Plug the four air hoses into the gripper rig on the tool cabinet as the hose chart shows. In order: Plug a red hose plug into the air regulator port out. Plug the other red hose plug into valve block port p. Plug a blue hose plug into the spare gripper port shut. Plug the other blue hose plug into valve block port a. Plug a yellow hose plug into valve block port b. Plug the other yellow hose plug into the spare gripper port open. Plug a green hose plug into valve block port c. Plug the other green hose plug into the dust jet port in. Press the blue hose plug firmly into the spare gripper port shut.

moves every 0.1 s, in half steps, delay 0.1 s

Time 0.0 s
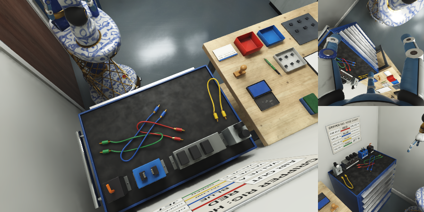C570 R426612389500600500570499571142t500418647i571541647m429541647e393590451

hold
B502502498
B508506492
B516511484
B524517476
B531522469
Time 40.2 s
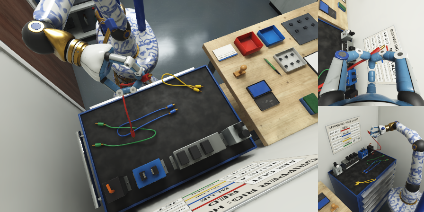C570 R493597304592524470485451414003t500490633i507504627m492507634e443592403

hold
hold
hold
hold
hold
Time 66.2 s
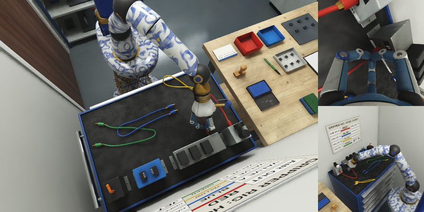C570 R551684295523580445435470430004t500491634i507504630m491508635e476607376

Ri498499499
R504500496t500508494i498499498m511491492
Rt500509494i497498498m512490491
Rt500510493
Ri497498498
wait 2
R504502493496498498500
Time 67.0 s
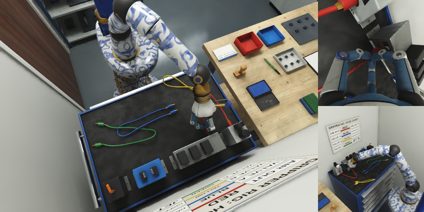C570 R551684294523580445436470429003t500491634i506504629m491508634e476607376

R506502492495498497500
R506502492492498498500
R507500490491498496500
R507500486491498496500
R509500482491498496500
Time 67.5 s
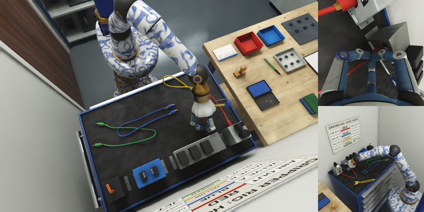C570 R552684293525576441435468431003t500491634i506504629m490508634e477607378

R511500479493500496500
R511500479495500497500
R509500482
R507498486t500509494i499499499m513492492
R504500491t500508495i501500500m511493493
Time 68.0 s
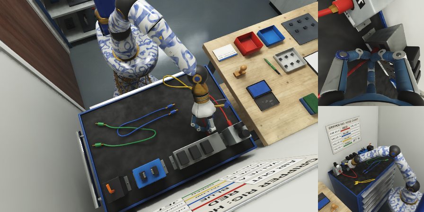C570 R553684292527574438435466432003t500490635i506503629m489507634e478607378

R503500499t500507495i502501501m510494494
R500500504
R498500508t500508495i499500500m511493493
hold
Rt500508494i498498498m511491492
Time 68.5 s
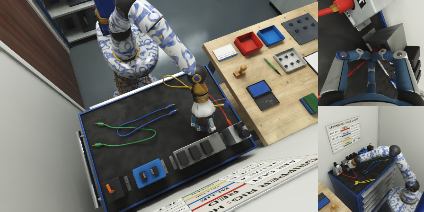C570 R552685292527573437435466432003t500491634i507504630m491508635e478606380

Rt500509494i497498498m512490491
Rt500509493i497497497m513489490
hold
Rt500504494i500500499m508492492
R499498506t500495497i507503502m498498496
R496498512t500488499i511506503m491502497
R494496517t500487500i511506503m490502498
R492496516t500491500i507504502m491503500
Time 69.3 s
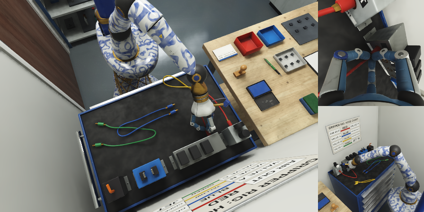C570 R552684294527573437435466432015t500484633i513508631m487508632e478605381

R491498518t500497500m496502501
R490492520m499501500
R489484521t500501500
R491476522
R491470522
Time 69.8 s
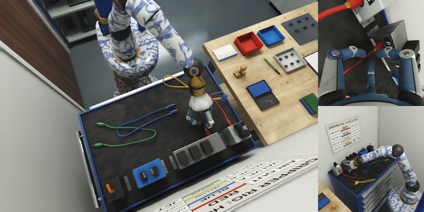C570 R549682299527573437435466432026t500479633i518510633m481511632e475601386

R493480514
R497494505
hold
hold
R490498502502488501500t500501500i499499500m502499500
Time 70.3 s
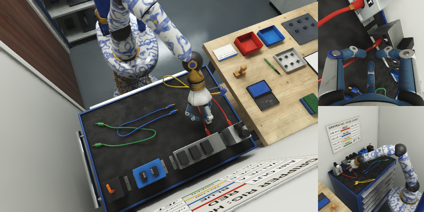C570 R548678302527573437435466432026t500479633i518510633m481511632e473600388

R479498505504476502500t500502499i497498499m503498499
R466498505505464503500t500501500i499499500m501499500
R460500509506454505500t500502499i497499499m502499499e419496475
R454498508506448505500t500500501i501501500m500500501
R452498507507442504500
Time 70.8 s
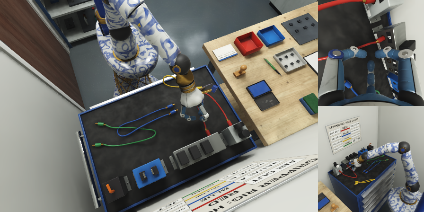C570 R541678304541576450459467415021t500481632i516509632m484509632e457598384

R451498509507438504500
R451494509506438505500e384554433
R451494509506438505500
R449496508504438504500
R451500509504438506500
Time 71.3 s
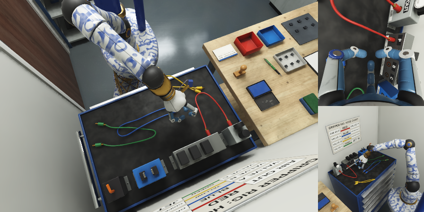C570 R530677307556580478507469405023t500480633i517510632m483510633e434608371

R453504510503438508500
R456510512503438508500
R458518513503440508500
R465530516500444509500e497554456
R474544516500448509500e504550462
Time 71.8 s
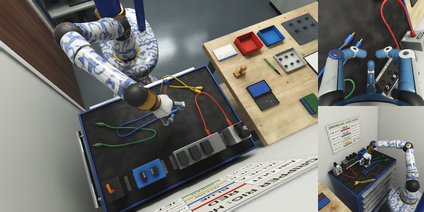C570 R516679312553584513563472427023t500480633i517510632m483510633e423626357

R484546514501460507500
R493540510500474504500
R496528507499486502500
R497516505501492503500
R499508502
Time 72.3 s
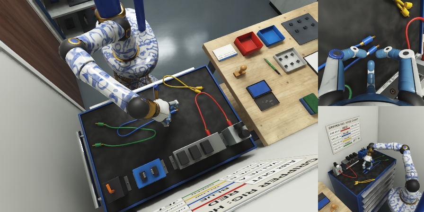C570 R513689315545586526581474447023t500480633i517510632m483510633e424633352

hold
hold
hold
hold
R513510493
R522520487500502500500
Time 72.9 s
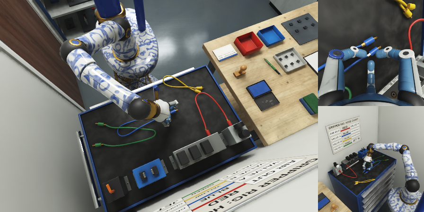C570 R513690315544586527582475448023t500480633i517510632m483510633e425634351

R518530487
R507534495
R503522499
Rt500499500
Ri499499501
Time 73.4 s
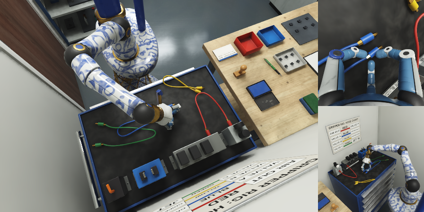C570 R516695313544586527581475447022t500482632i517511632m484510632e428636349

Rt500498501m498500501
hold
hold
R499506506t500498502i499498502m497500501
R497502510t500501501m501499501
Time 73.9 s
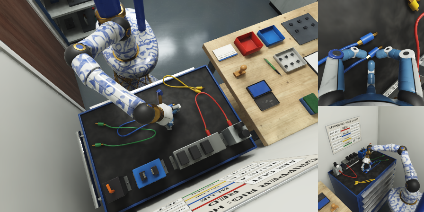C570 R516695313544586526581475447022t500481632i517510632m484510632e427635349

R496504509t500504501i501500501m503497501
R497506505t500505500
R498508504t500505500m505497500
Rt500504500m504497500
Rt500499500i501500501m504497500
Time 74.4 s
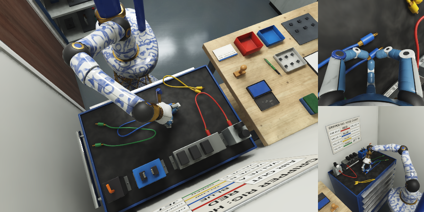C570 R516695314544586526581475447016t500486633i518511632m488507633e426635350

R502508501m502499500
Rt500502498i498498499m503498497
R502508501500500500500t500504499i496498499m504498497
hold
Rt500503499i496498499
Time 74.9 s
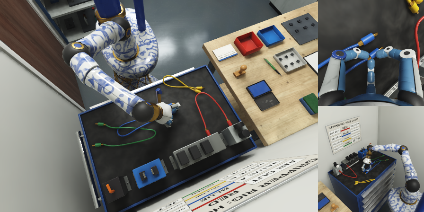C570 R516695314544586526581474447014t500487632i518510631m490506633e426635350

Rm504497497
R502506501
R502500501
R502494501
R502486501t500503498i497498500m505497496
R500480500t500504498i497498499m506496496
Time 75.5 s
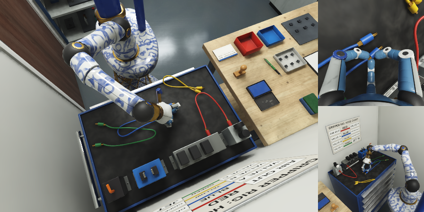C570 R516694314544586526581475447012t500487632i515509630m490506633e426634350

R500480500i497498499
R500482500m506495496e497498501
R500488500t500505497m507495495
R498494499i498499499
hold
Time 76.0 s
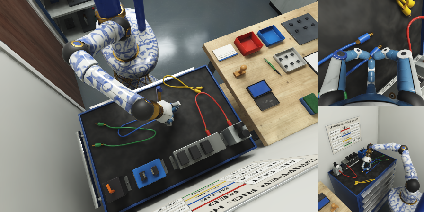C570 R516690314544586526581475447010t500488632i513507629m491507633e426633351

hold
hold
R492482498503500495500
R481464497504502491500
R472446497507502486500
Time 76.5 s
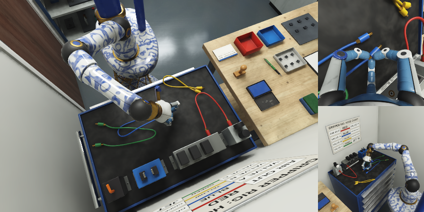C570 R514686314547584527580473446009t500488632i512507629m491507633e424633352

R467432495511502483500
R462422492512504479500
R460416491513504478500t500506496i497498499m508494494e468510511
R456412489513508478500t500507496i496498499m508493493e468512511
R457412488513512478500m509493493
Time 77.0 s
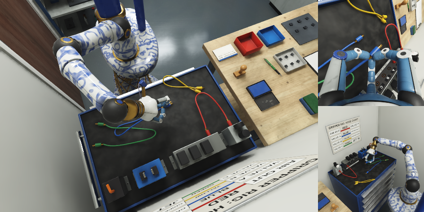C570 R504665312563570533571464440008t500488633i511507628m492507633e416634355

R457412488512516477500t500508495i496498499
R457414488509518478500
R458412486509520478500m509492493
R458414486509520478500
R459414484509524478500e471498523
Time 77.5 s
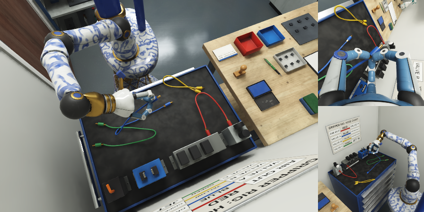C570 R492640308581553525551457425005t500489633i509505627m492507633e408632362

R462414483506526479500
R462412481504528479500t500508495i499499501m510492492
R462410481503532481500
R464410482502536483500
R467410481499536484500
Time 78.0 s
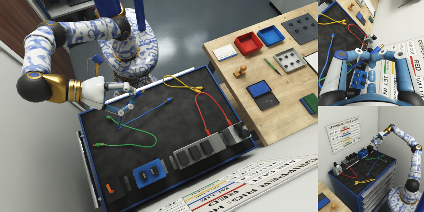C570 R482616302593537502520454414004t500489633i507504627m493508634e401627372

R470408480498538486500
R473410478497540487500
R479408479496544489500e505460549
R488406479496544491500e515456550
R504404479496544494500
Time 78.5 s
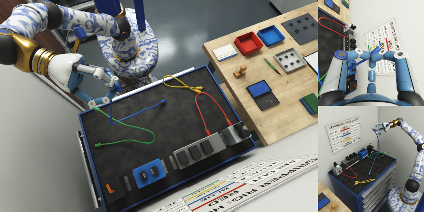C570 R476593296591527469485452414003t500490633i507504627m493508634e401618382

R518408482498544495500
R539418484499546497500
R559434485499548502500
R579472490502546505500
R589512495505542507500
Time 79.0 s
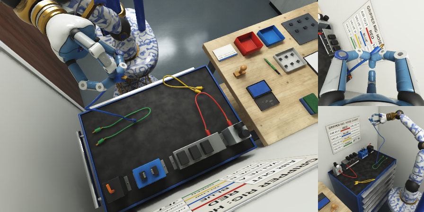C570 R488572290568527432449452429003t500490633i508504627m493508634e423598398

R576550495509534509500t500508495i498499500m510490491
R557574493513528511500
R536590491516522512500
R521594493518516513500
R506596492519512512500
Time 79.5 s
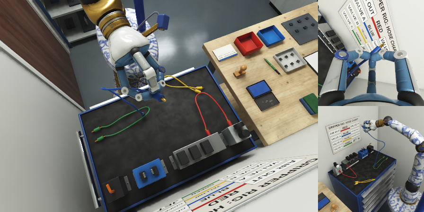C570 R501592288548542423438454437003t500490633i507504627m493508634e442592408

R496596491520510510500
R487596489519508512500
R483594489517508511500
R477592488516508508500
R470592488516506508500
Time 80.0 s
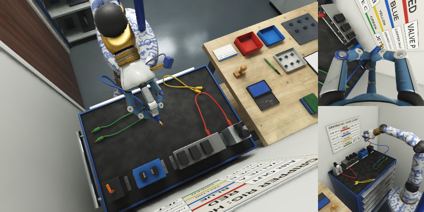C570 R498619285537558428436459435003t500490633i507504628m493508634e445592406

R468592488516506508500
R466592488516506508500
R466588488514504507500
R465588485514504507500e473512464
R465590485514504507500e473514460
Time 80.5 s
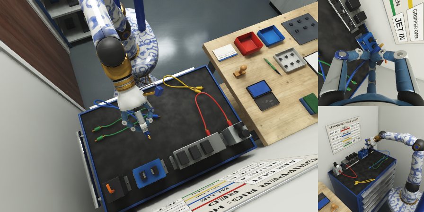C570 R488644282530570435436464432003t500490633i507504628m493508634e439594398

R465590485514504507500e480516459
R465590485514504507500e483518458
R469590482513504506500e483522454
R470590480513504504500
R471588477513502504500
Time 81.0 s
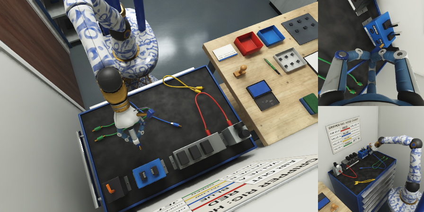C570 R479670277524579444435470430003t500490633i507504628m493508634e434600385

R478576471511500505500
R487564469507500504500
R496544467
R502524470
R504510478
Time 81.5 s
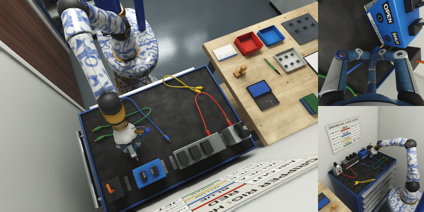C570 R476685269522583449436473428003t500490633i507504628m493508634e432608372

R505502485i499500500m509491492
R503498490t500507496i501501501m508492493
R503498495
hold
Ri500500501m508491493
